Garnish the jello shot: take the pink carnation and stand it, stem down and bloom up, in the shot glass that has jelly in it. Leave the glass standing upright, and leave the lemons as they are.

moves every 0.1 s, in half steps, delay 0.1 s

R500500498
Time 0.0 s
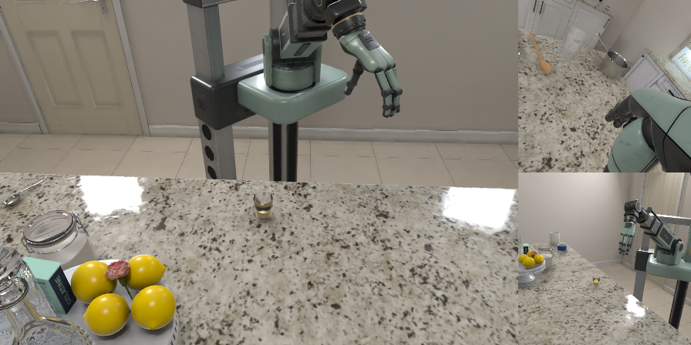C536 R555593439500600500564500423096t515488623i521606624m504606625r487607622e533555479

Rm500498500
Ri498500500m500481499r500489501
Ri496500500m500456485r500458494
Ri495500500m502444462r502436467
Rm502458456r503448447
Ri498500500m502481468r502476456
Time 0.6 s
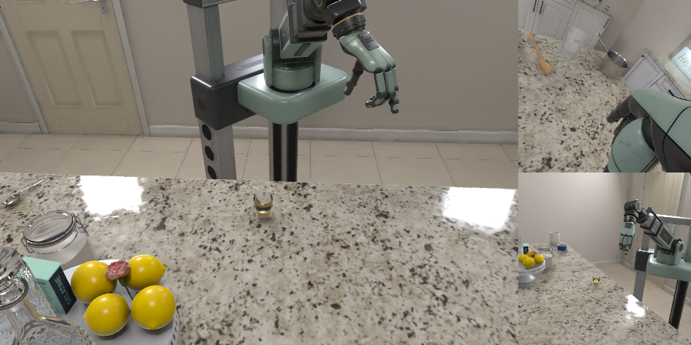C536 R555593439500600500564500423081t515488623i518606624m504562610r488564615e533555479

Rr501496478
Rm500499494r500499493
Ri499500500m500500495r500500495
R489500494t500503501i499496501
R473502484498502498500t500507501i500493501
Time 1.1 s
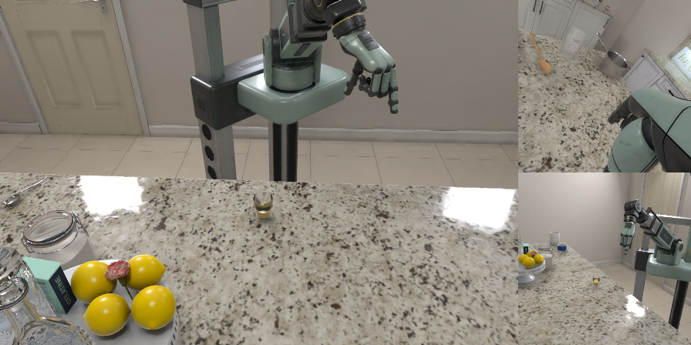C536 R555593439500600500564500423072t515488623i515605624m506543575r490539567e533555479

R444504466497504495500t500510501i500490501
R415508448495506493500t500511500i500490500
R393510435495508493500t500510500i500490500
R378510426495510493500t500510500i500490500
R373510421493510493500t500511500i500489500
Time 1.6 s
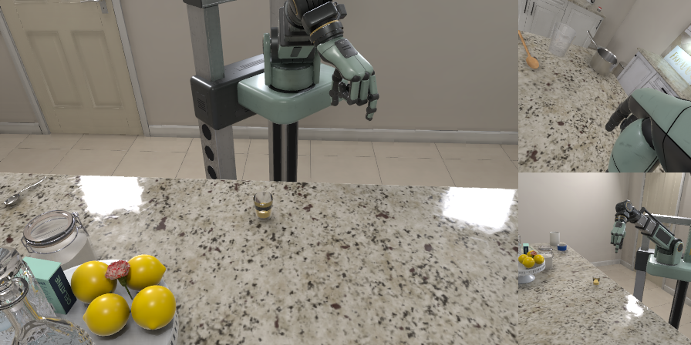C536 R542595431504600498561496421049t515502624i515590625m506544574r490540566e523557475

R370510418493510493500t500506500i500494500
R370512416493510493500t500505500i500495500
R368512416493510493500t500504500
R368512416493510493500t500503500i500496500r500500499
R364512415493510493500t500504500i500495500m500500497r500500497
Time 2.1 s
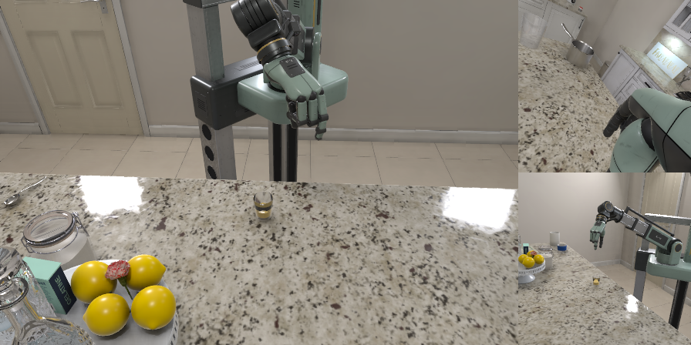C536 R518597415509599494556489418035t515512624i515580625m506544574r490540566e502559463

R364512417493510493500t500501500i500499500m501500500r500501500
R366514419493510493500t500501500i500501500m500500501r500500501
R369514420493510493500
R372512418494510491500
R372512418493510493500i500501500
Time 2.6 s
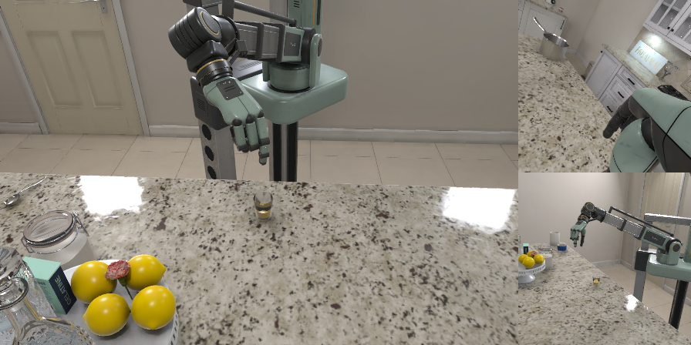C536 R495599401514598489550484415032t515514624i515579625m506543574r490540566e479562450

R372512418493510493500
R369516420493510493500
R367518422493510493500
R367522420494510491500
R370524418494510491500
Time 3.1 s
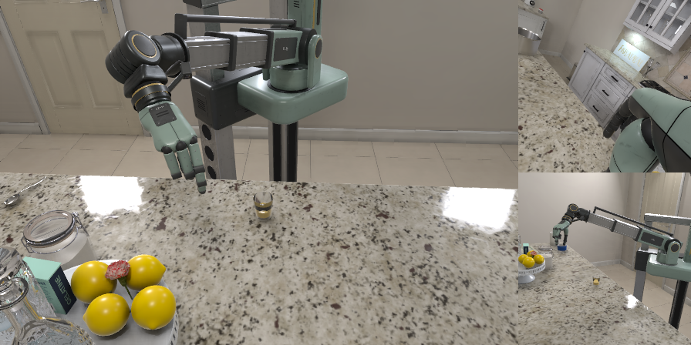C536 R467602383520597484543477413032t515514624i515579625m506544574r490540566e456566437

R370526416494510491500
R374528417493510493500
R383528425493510493500
R397526434495508495500
R417520448497506495500
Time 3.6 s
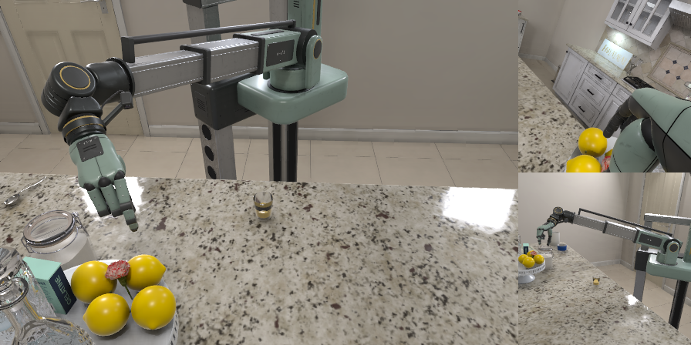C536 R445607369524595479537471411032t515514624i515579625m506544574r490540566e433572423

R441516459
R462510474498502500500
R480504486
hold
hold
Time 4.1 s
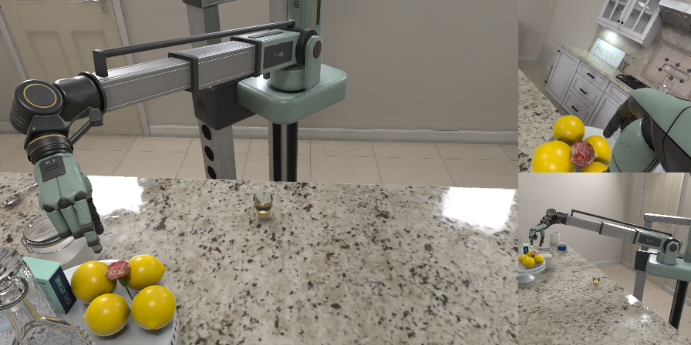C536 R433610361526594477534469411032t515514624i515579625m506544574r490540566e422576416

hold
hold
hold
hold
R506496499
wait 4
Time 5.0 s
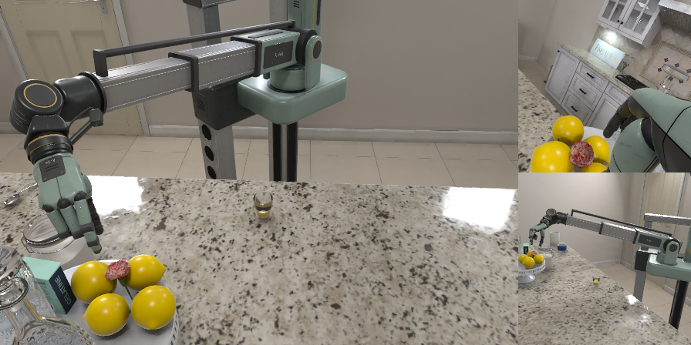C536 R433610361525594477534469411032t515514624i515579625m506544574r490540566e422576416

R512512490502498500500
R522524480502496500500
R530540472502494500500
R533548470502494502500
R528548475
R524542482
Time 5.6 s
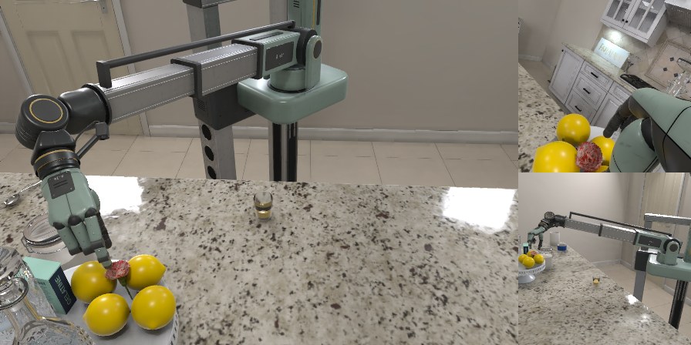C536 R437616357526594479536470412032t515514624i515579625m506544574r490540566e424580412

R518536490
R514532493
R509522496
hold
hold
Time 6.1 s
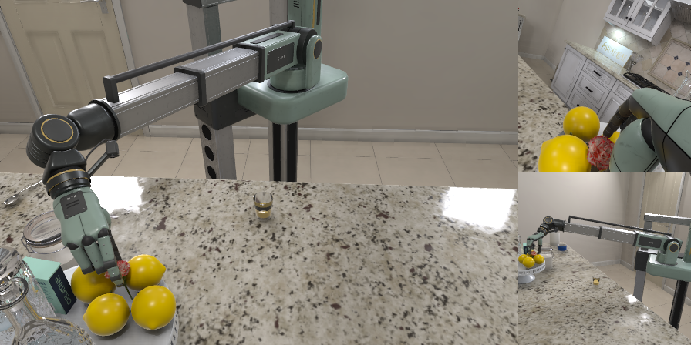C536 R440623355525594479537471412032t515514624i515579625m506544574r490540566e427586410

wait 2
Rt500503500i500497500
Rt500505500i500495500
hold
Rt500504500i500495500
Rt500504500i500496500
Ri500496500
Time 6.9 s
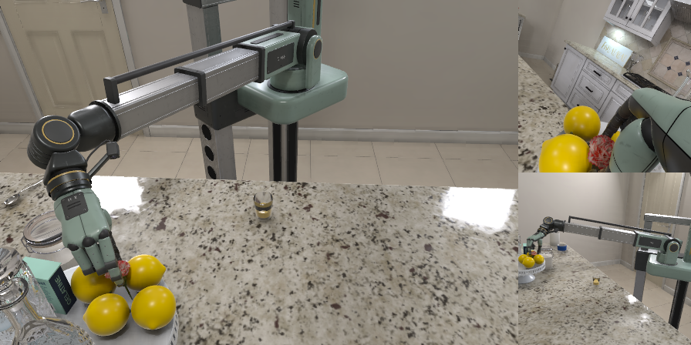C536 R440623355525594479537470412026t515519624i515575625m506544574r490540566e427586410

Rt500504500i500496500
Rt500504500i500496500
Rt500503500i500497500m500500499
Rt500504499i500495499m500500497r500500497
Rt500506499i500493499
Rm500500497r500500497
Rm500500497r500500497
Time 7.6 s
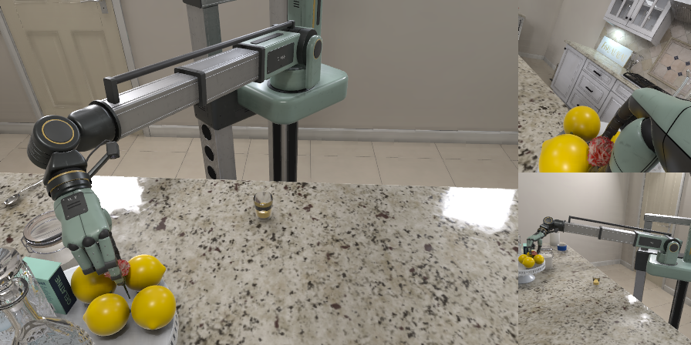C536 R440623355525594479537470412021t515522624i515571625m506544573r490540565e427586410

Ri501494499m500500497
Rm500500497r500501498
R500490500
R497478504
R494462507
R491450513
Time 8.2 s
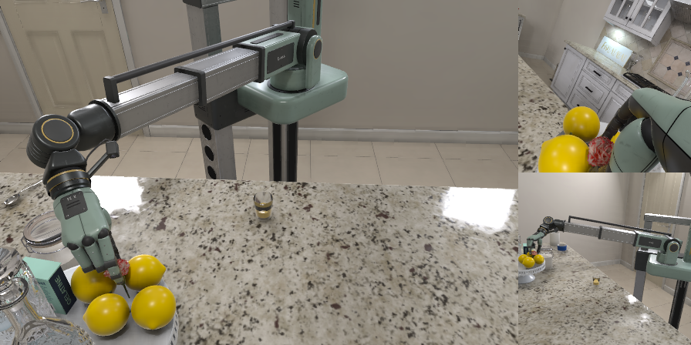C536 R439622355525594479537470412020t515522624i515571626m506544568r490541561e427586410

R487436516
R484418519502500500500
R497412536504498503500
R522416562505498505500
R554440587507496507500
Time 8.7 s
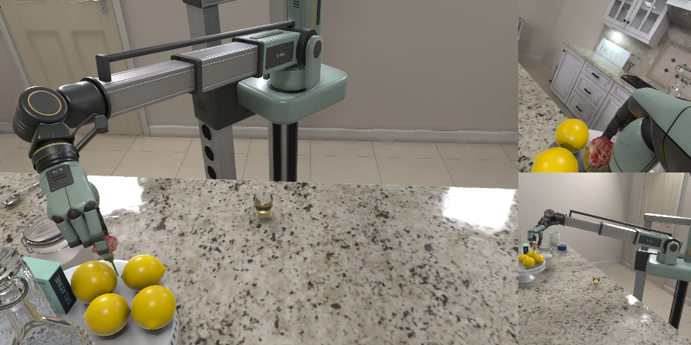C536 R437610358525595479537471412020t515522624i515571626m506544567r490541560e424575412

R577464604506496509500
R592482611508496510500
R600492610508496510500
R602496611508496510500
R605498614508496510500
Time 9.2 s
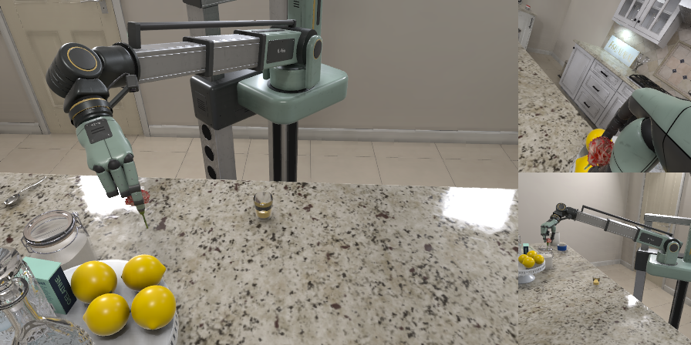C536 R449603377520597484540477411020t515522624i515571626m506544567r490541560e438566429

R605500616508496510500
R605500614510496510500
R604500611510496510500
R600500610510496510500
R600502610508496510500
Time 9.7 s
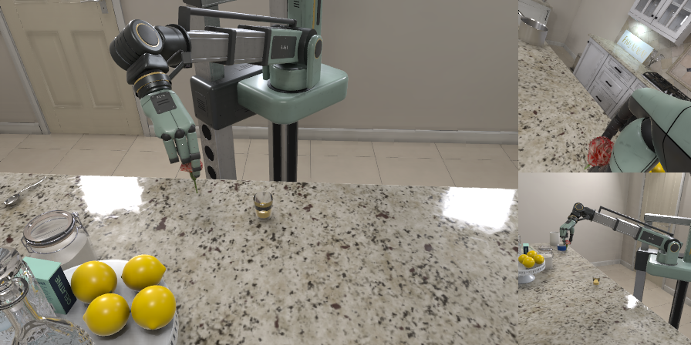C536 R468603399513599490544485411020t515522624i515571626m506544567r490541560e458565448

R597510612508496510500
R594528607508496510500
R592552601508496510500
R582578588508496510500
R569600573508496510500
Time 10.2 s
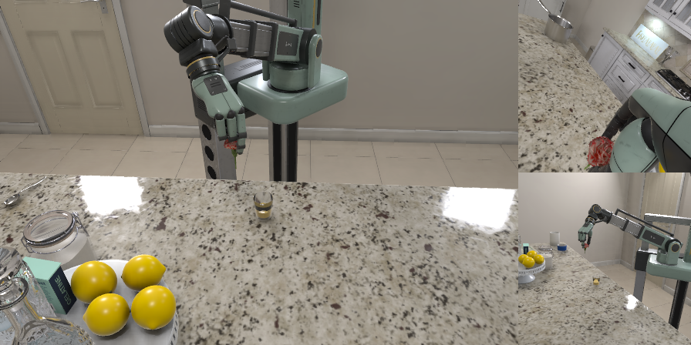C536 R486606420507600495547492412020t515522624i515571626m506544567r490541560e477566467

R553608558508498510500
R539606541507498507500
R527592528505498507500
R519572516
R513548509
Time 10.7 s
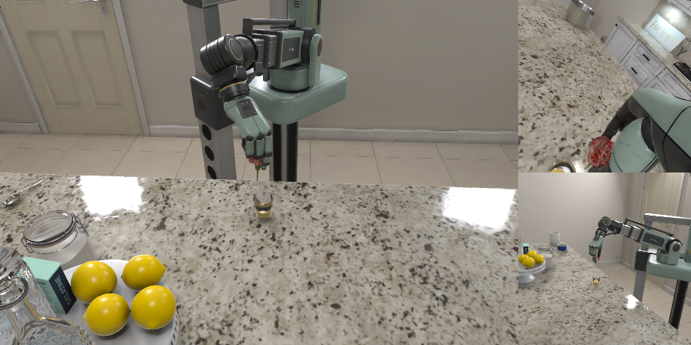C536 R496626432501600499548499412020t515522624i515571626m506544567r490541560e488581477

R507526506
R504512503
hold
hold
hold
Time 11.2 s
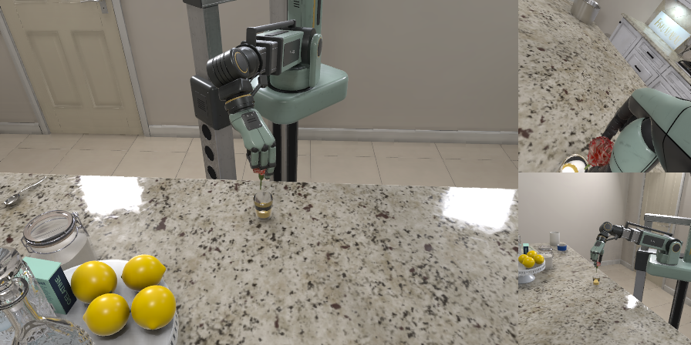C536 R498632433500600500549500413020t515522624i515571626m506544567r490541560e490586479

hold
hold
R500500498
hold
R498500498
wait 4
R508514500
R512530500
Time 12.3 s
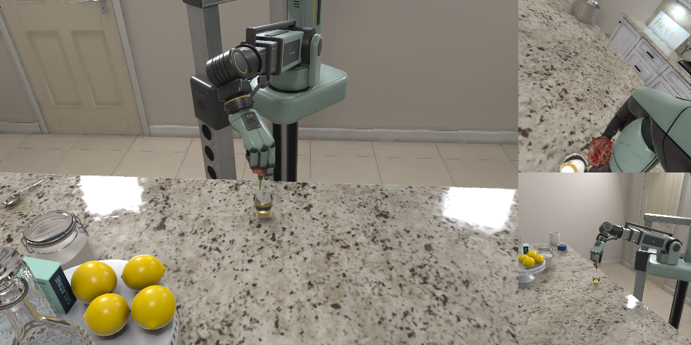C536 R497632433500600500549500413020t515522624i515571626m506544567r490541560e490586478

R514550501
R512560502
R506560501
R504556503
R500544500
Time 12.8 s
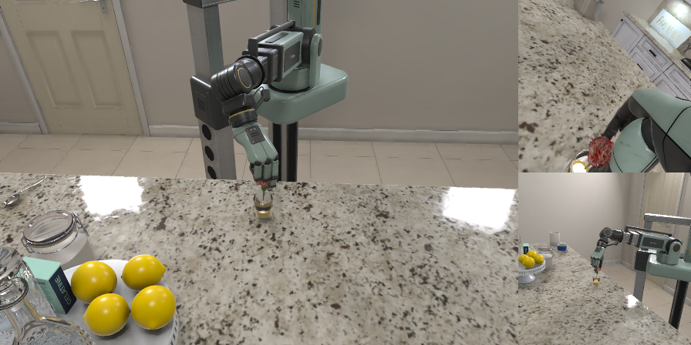C536 R499642433500600500549500413020t515522624i515571626m506544567r490541560e491593479

R498536500
R498526500
R498522500
R498516500
hold
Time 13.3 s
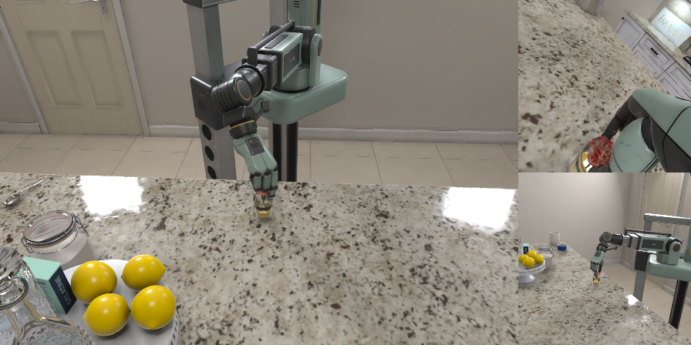C536 R499648434500600500549500413020t515522624i515571626m506544567r490541560e491599479

hold
hold
hold
R502498498
Rt500503499i500497499
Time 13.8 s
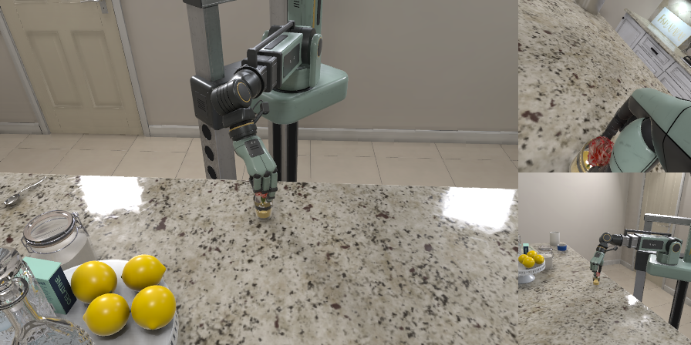C536 R498649434500600500549500413020t515522624i515571626m506544567r490541560e491600479

Rt500501500i500499500
Rt500499500i500501500
hold
Rt500499500i500501500
Rt500499500i500501500
